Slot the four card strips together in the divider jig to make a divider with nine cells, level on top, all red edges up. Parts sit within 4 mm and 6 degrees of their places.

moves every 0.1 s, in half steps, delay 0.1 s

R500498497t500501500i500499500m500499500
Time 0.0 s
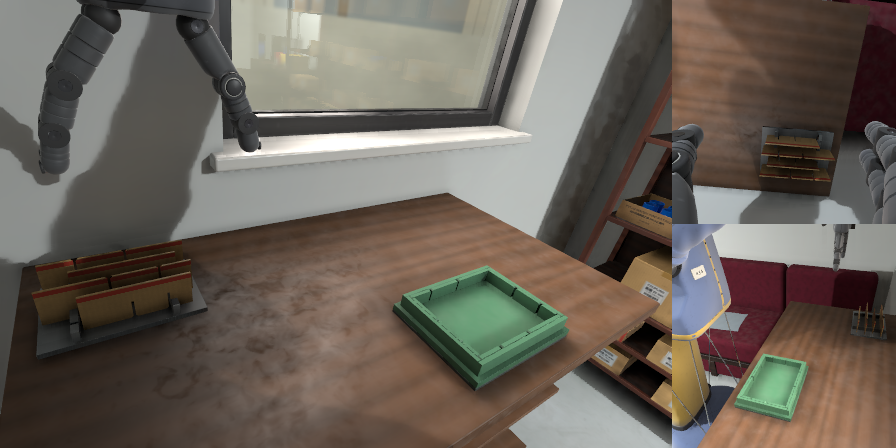C527 R460530340500600500417500444152t500408677i515590678m485590678e563438375

R497498497500496500500t500505500i500495500m500495500
R496500498500490500500t500506500e499488490
R493502504500486500500t500508500i500496500m500496500e498480483
R487502509501484502500t500506502i500495501m500495501e497482481
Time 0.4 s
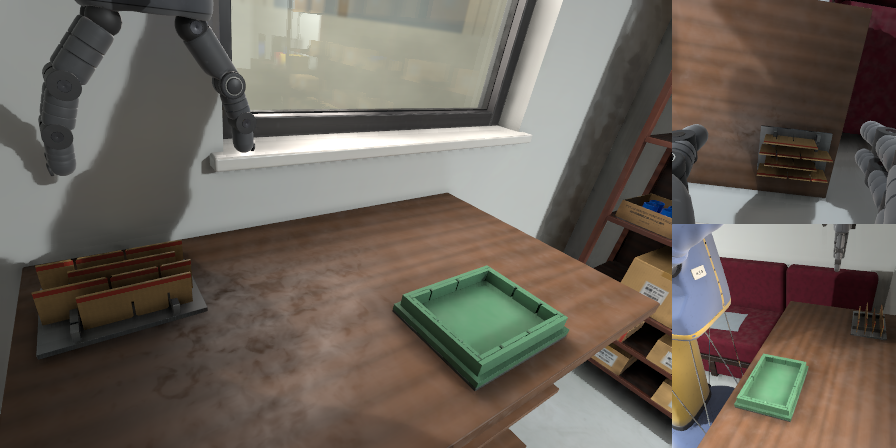C527 R459530341500600500421500439148t500415677i515585678m485585678e563436373

R482504513501480502500t500502500i500497500m500497500e494480478
R478508517500480500500t500508499i500489499m500489499e491476471
R472508522500478500500t500508499i500490499m500490499e487472466
R469512525501476502500t500508499i500490499m500490499e484476463
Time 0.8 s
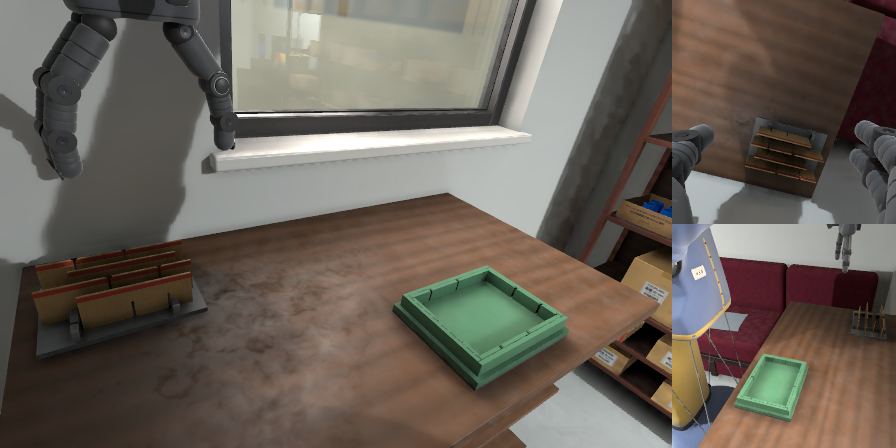C527 R454532345500600500432500427129t500423677i515575678m485575678e561430366

R467512529501474502500t500506500i500489500m500489500e479488470
R462516533500474500500t500506500i500488500m500488500
R458520537501472502500t500506500i500488500m500488500
R456524538501472502500t500507500i500489500m500489500e463518482
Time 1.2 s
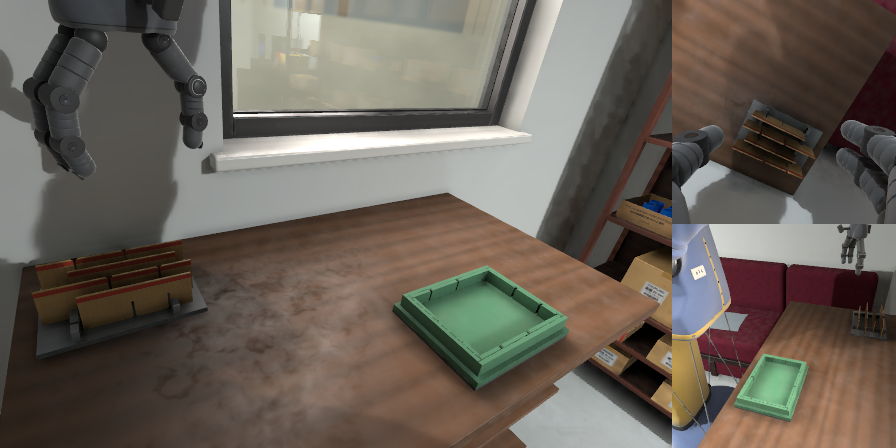C527 R446536353501600500448500415109t500431677i515562678m485562678e556429361

R455524539501472502500t500508500i500488500m500488500
R452526539501470502500t500508500i500494500m500494500
R452532539501468502500t500509500i500489500m500489500
R450534541501468502500t500509500i500494500m500494500
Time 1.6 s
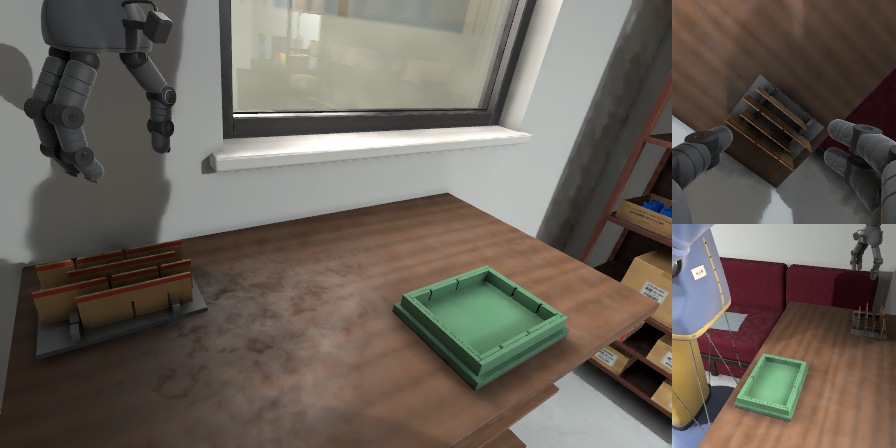C527 R435543363501600500469500405090t500440677i515552678m485552678e546434356

R452538542501468502500t500509500i500488500m500488500
R453542541501468502500t500509500i500494500m500494500
R456544538503470503500t500511500i500488500m500488500e451558492
R459546533503470503500t500511500i500489500m500489500e452570502
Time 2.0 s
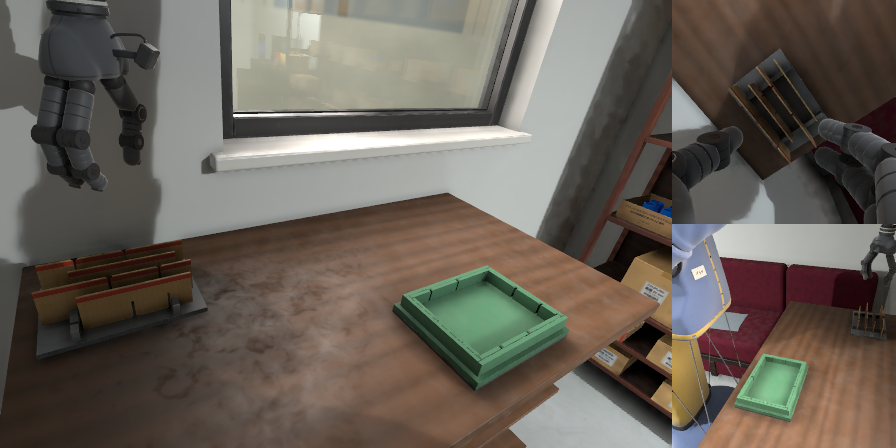C527 R425552372501600500493500400068t500451677i515541678m485541678e535444352

R465550530501470502500t500512500i500488500m500488500
R467550526501470502500t500512500i500489500m500489500e455572497
R472548522501470502500t500513500i500488500m500488500
R475550520501472502500t500513500i500494500m500494500e464564495
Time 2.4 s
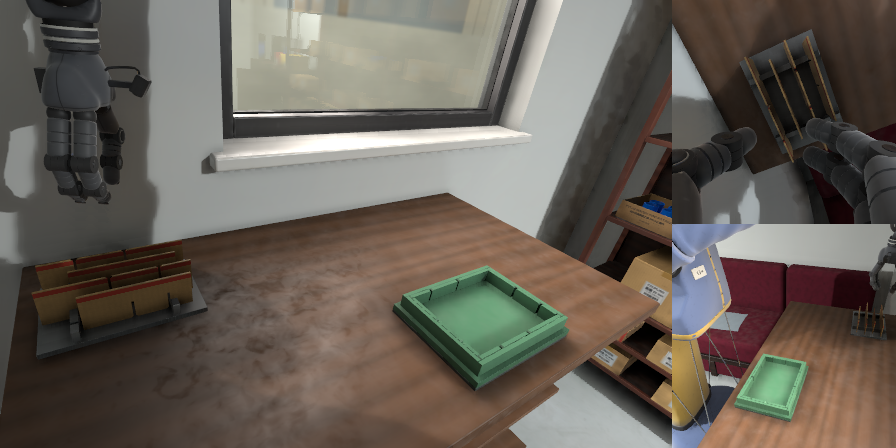C527 R418562378500600499513499401044t500463677i515529678m485529678e529454351

R480546517501474502500t500513500i500495500m500495500e468562496
R485546513503474500500t500506500i500495500m500495500e472562498
R489540509503476500500t500506500
R492534507501478502500t500507498i500494499m500494499
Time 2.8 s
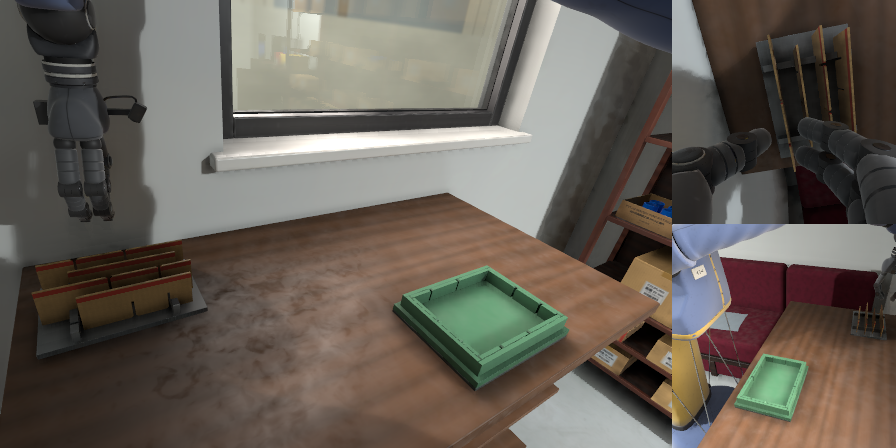C527 R413573383501600500535500406022t500476677i515521678m485521678e521468350

R494528502501480502500t500503499i500499499m500499499
R498522501501480502500t500501500i500499500m500499500e489530499
R500516500501482502500i500501501m500501501
R500510500500486500500e492526499
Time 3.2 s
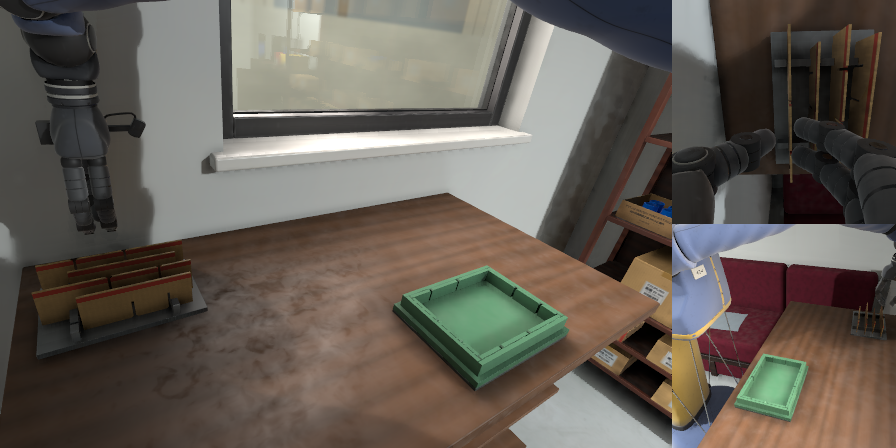C527 R412579383500600500549500413017t500479677i515519678m485519678e520471351

R502502499500490500500
R503500497
hold
hold
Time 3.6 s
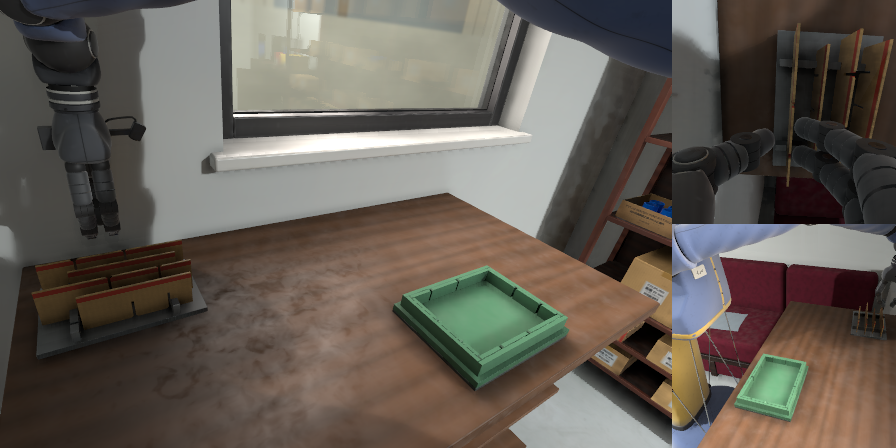C527 R412580383500600500553500415018t500479677i515520679m485520679e520472351

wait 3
R505496496
hold
R503496497
hold
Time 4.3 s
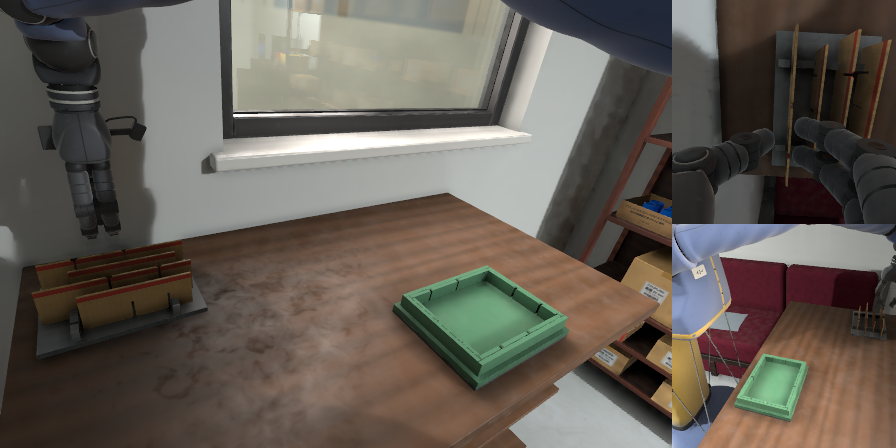C527 R413580383500600500553500415018t500479677i515520679m485520679e520472351

hold
R502500499i500499500m500499500
R503502497t500501499i500498499m500498499
R505506496t500501500
R505510496
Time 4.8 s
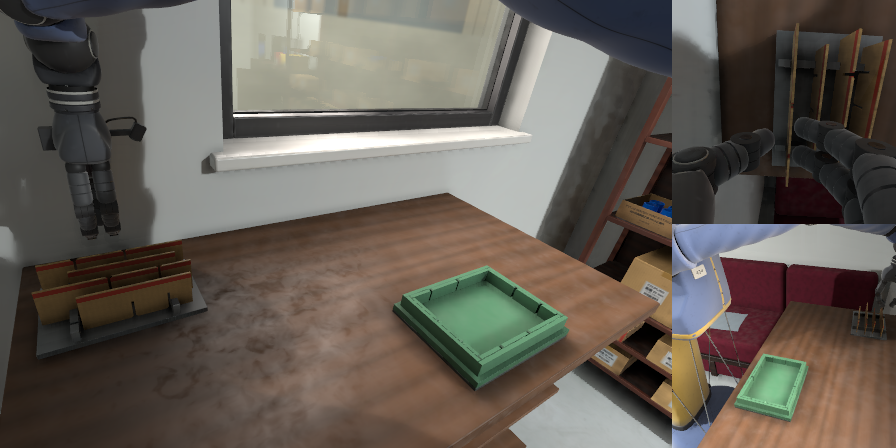C527 R413580383500600500553500415016t500480676i515519678m485519678e520472352

R505516496t500504499i500497499m500497499
R505518496t500502500i500498500m500498500e494530505
R505520493500498500500t500505498i500497499m500497499
R506522495t500501501i500499501m500499501
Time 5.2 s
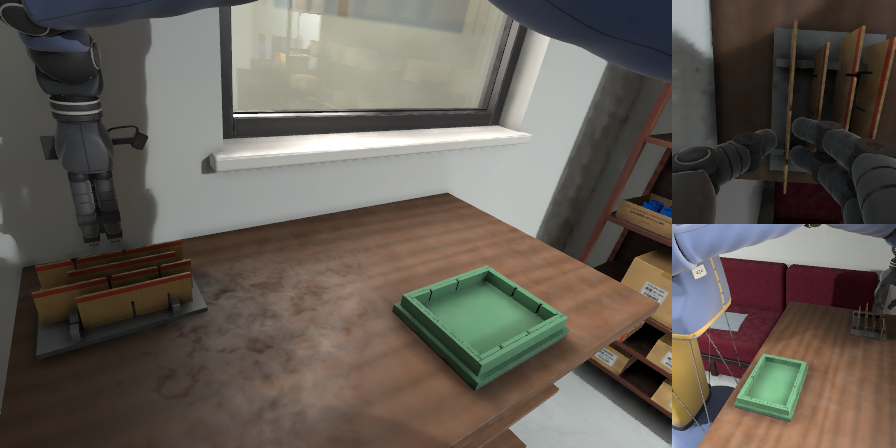C527 R413584382500600500553500415012t500482676i515516677m485516677e521475354

R505520496t500504499i500498500m500498500
R505520496t500499501i500500501m500500501
R505516496
R505512496
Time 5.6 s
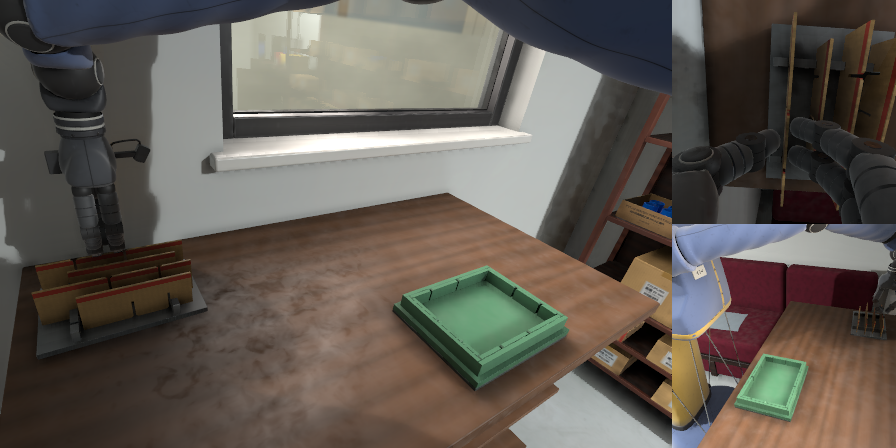C527 R414589382500600500554500416008t500485676i515515678m485515678e521478355

R503508495
R503506495
hold
hold
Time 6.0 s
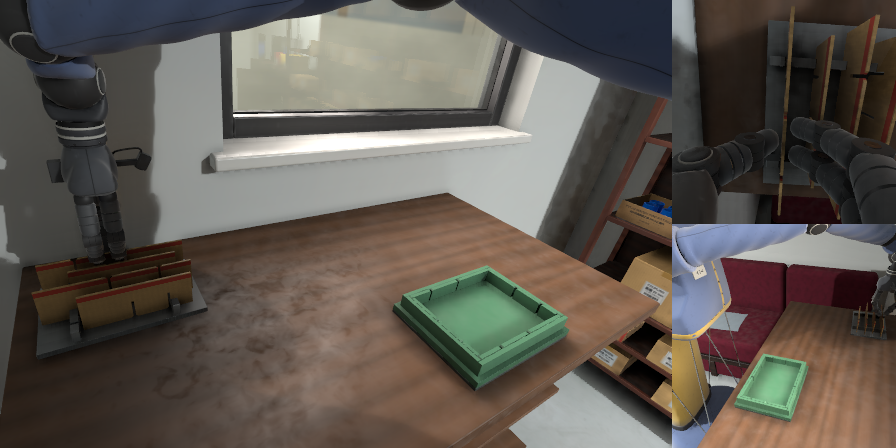C527 R414592381500600500554500416010t500483676i515516678m485516678e521478356

hold
R502500499t500502499i500498499m500498499
R500502500t500507497i500494498m500494498
R500504500t500502499i500498499m500498499
R502504499t500507497i500494498m500494498
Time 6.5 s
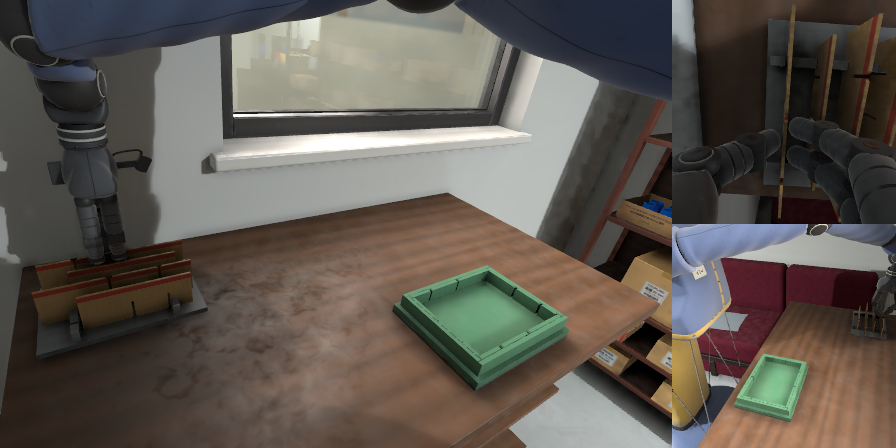C527 R414592382500600500554500416003t500487675i515513677m485513677e521479356

R503504497t500511495i500491496m500491496
R503502497t500512495i500490496m500490496e494522500
R502502499
Ri500492497m500492497e493526498
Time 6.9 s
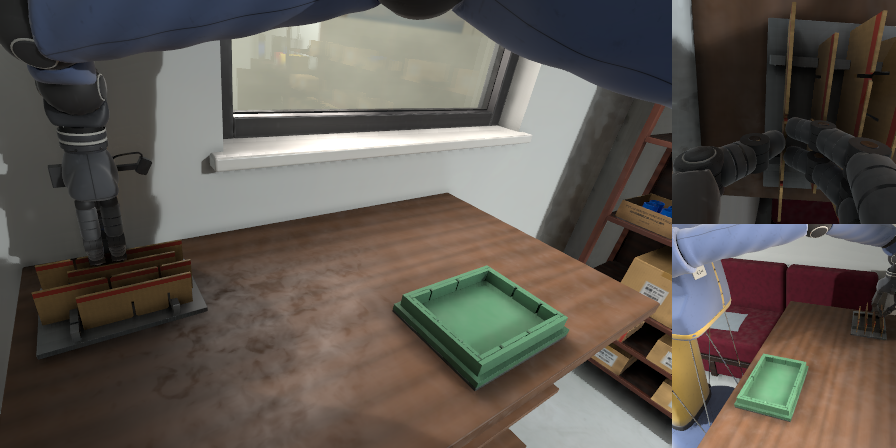C527 R414593382500600500554500416000t500490674i515510676m485510676e521481356

R503502497t500508497
Ri500493498m500493498
hold
Rt500512495i500490496m500490496
hold
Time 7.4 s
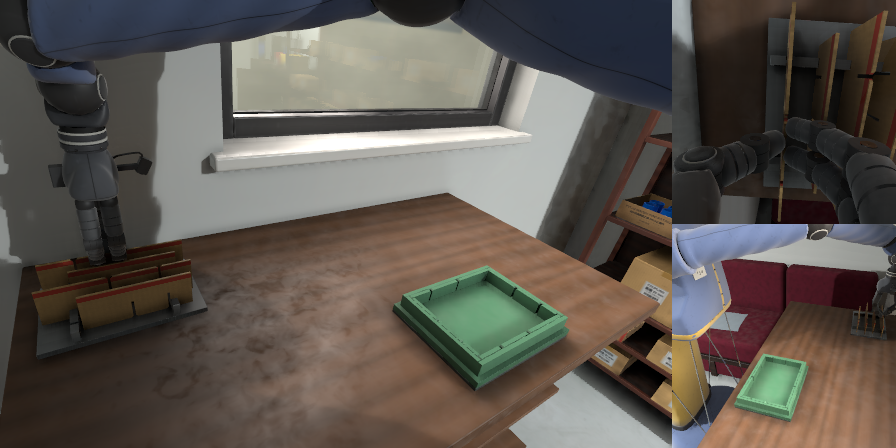C527 R414593382500600500554500416000t500490674i515510676m485510676e521482356

Rt500513494i500489495m500489495
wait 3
Rt500509496i500492497m500492497
Rt500506498i500495499m500495499
R503504497t500503499i500497499m500497499
Rt500502500i500498500m500498500
R503506497t500501500i500498500m500498500
R502508499t500501500i500499500m500499500
Rt500501500
R503504497t500501500i500499500m500499500
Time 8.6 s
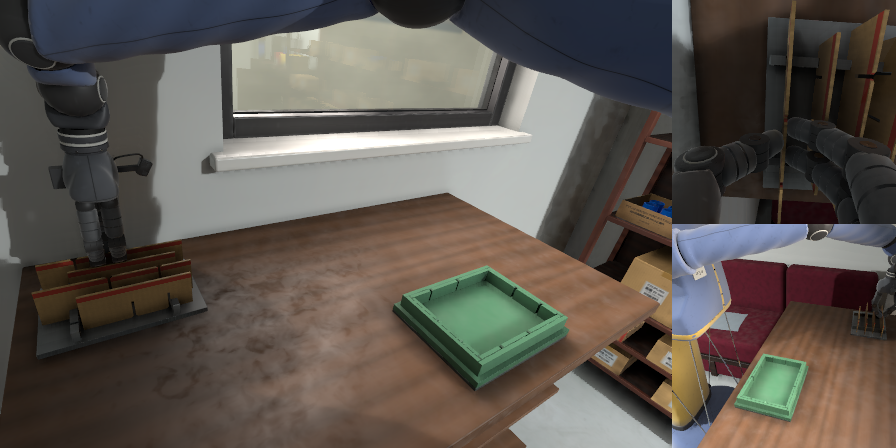C527 R414594382500600500554500416000t500489675i515511677m485511677e521483356

hold
hold
hold
Rt500503499i500498499m500498499
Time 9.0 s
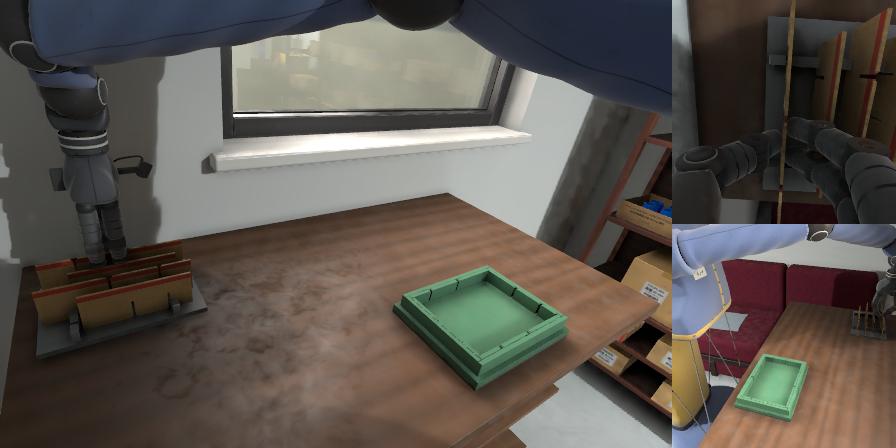C527 R414595382500600500554500416000t500489675i515510677m485510677e521483357

Rt500505498i500497499m500497499
R502496499m500497499
R502490499i500497499m500497499
R503484497
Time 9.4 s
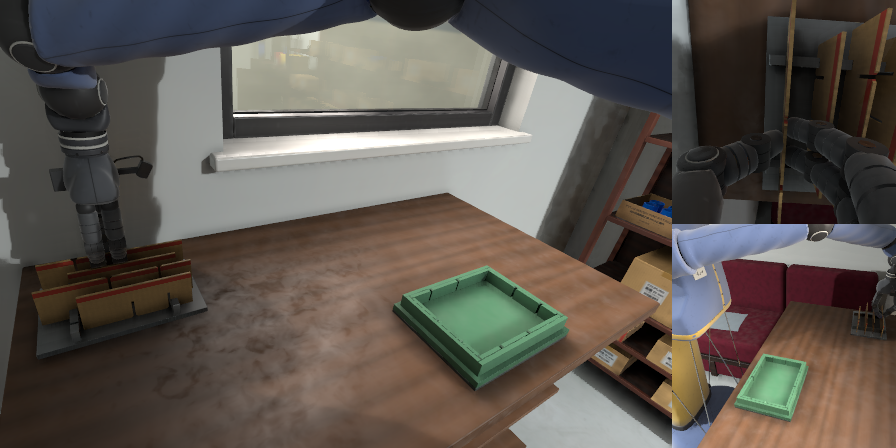C527 R414595382500600500554500416000t500490675i515509677m485509677e521483356

R504478499
R503474500
R502470499
R502466496
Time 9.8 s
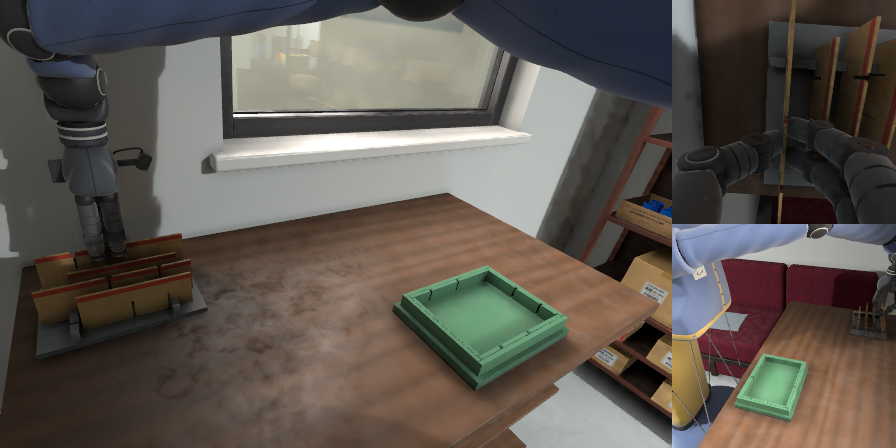C527 R414590382500600500554500416000t500490675i515509677m485509677e521479356

R502464496m500497499
R502462499
R502464499
R502466499t500504498
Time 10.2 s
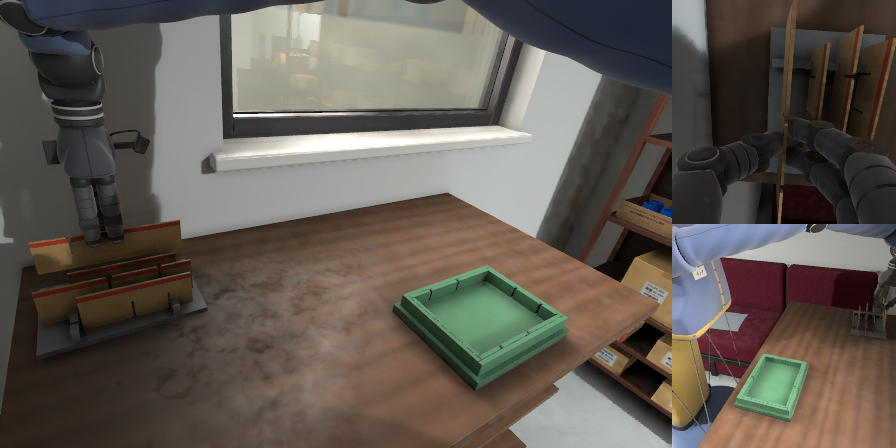C527 R414583382500600500554500416000t500490675i515509677m485509677e522475355

R502468499
R503472497
R503476497
R503484497t500504499
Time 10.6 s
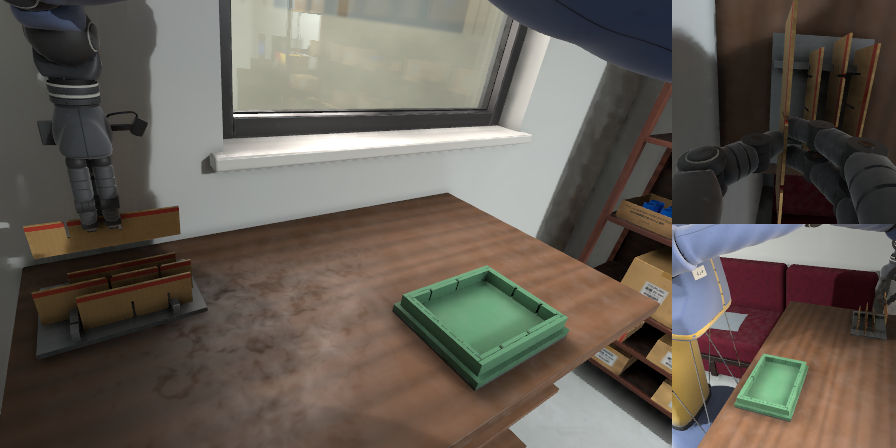C527 R414576382500600500554500416000t500491675i515509677m485509677e522472354

R502490499
R502494499
hold
hold
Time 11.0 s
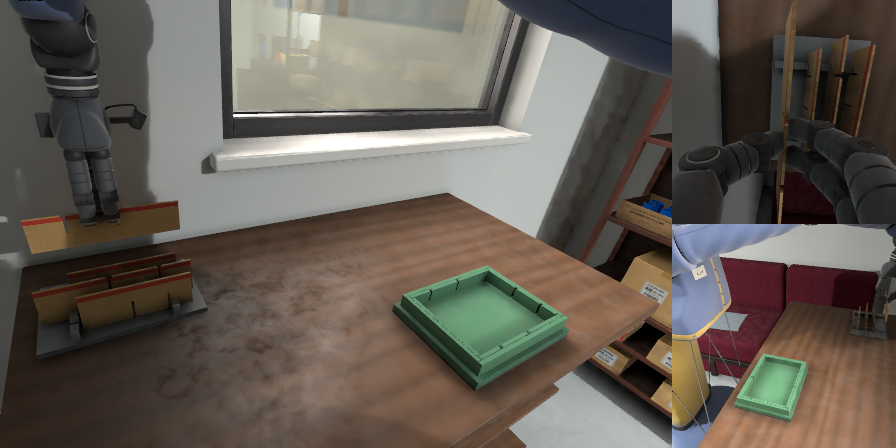C527 R414575382500600500554500416000t500491675i515509677m485509677e522472353

R506496498
R509494498
R514492498
R519490497
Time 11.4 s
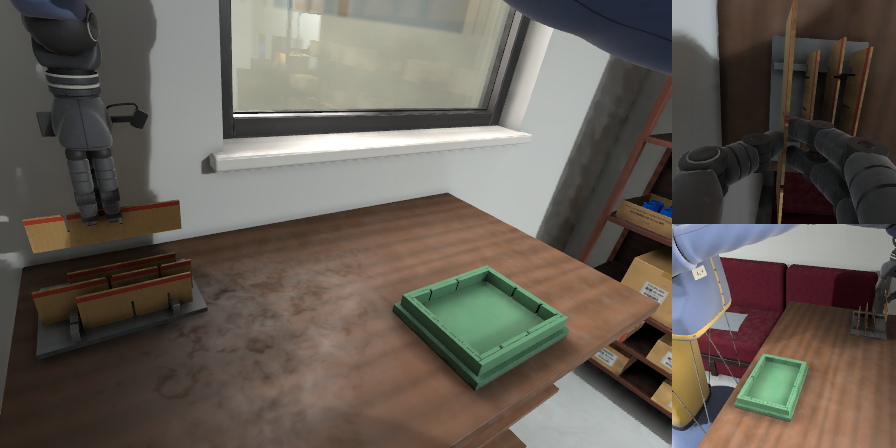C527 R415574382500600500554500416000t500491675i515509677m485509677e523470355

R526488499
R531488499499500498500
R536488495
R541486496
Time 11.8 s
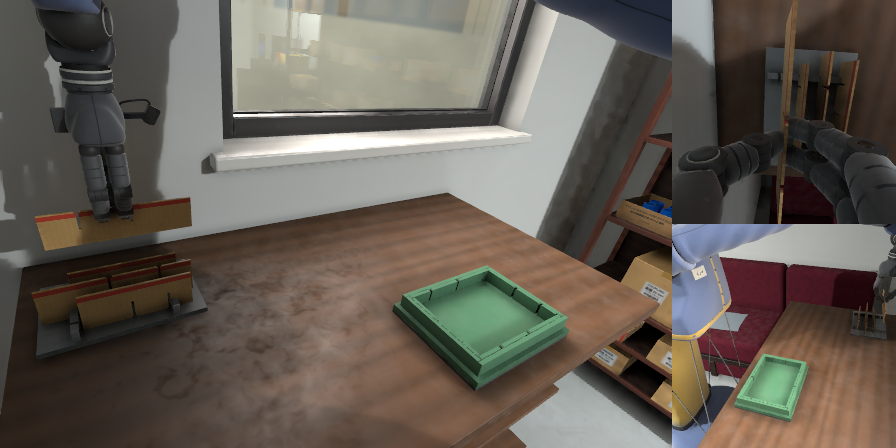C527 R420572382500600500554500416000t500491675i515509677m485509677e528467359

R548484498497500500500
R554486498
R560488496
R563488496499500498500
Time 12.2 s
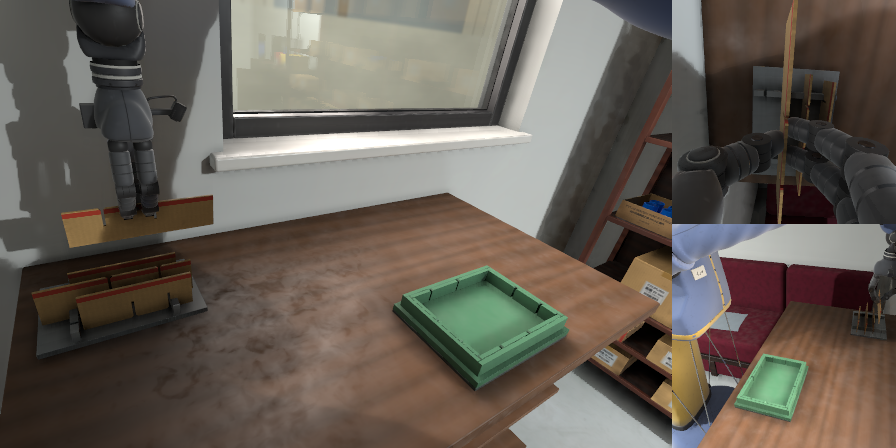C527 R433570381500600499554499416000t500491675i515509677m485509677e541460370

R567488495
R573488495497500497500
R575488495
R580488494e563480538
